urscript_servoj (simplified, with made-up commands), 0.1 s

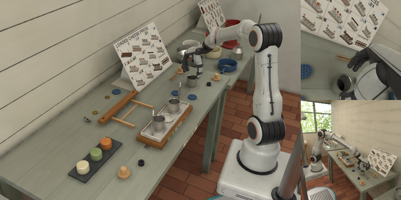R joints 52 16 101 17 37 -50, 508 -455 930, 0 1 -100, 87 -50 0, 76, tips 21 17 176, 33 115 178, 9 115 178, -14 57 94, -31 55 84. Torso joints 419. Camera 95 1032 1772, 34 -75 -56, -91 -41 0
servoj([0.9069, 0.2765, 1.7553, 0.2976, 0.6393, -0.8775])
rq_move(112)
set_thumb([0.021, 0.017, 0.176])
set_index([0.033, 0.115, 0.178])
set_middle([0.009, 0.115, 0.178])
set_ring([-0.014, 0.057, 0.094])
set_little([-0.031, 0.055, 0.084])
set_torso([0.419])

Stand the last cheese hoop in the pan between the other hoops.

servoj([0.9089, 0.2837, 1.7751, 0.3259, 0.6101, -0.8975])
set_ring([-0.014, 0.057, 0.093])
set_little([-0.030, 0.055, 0.084])
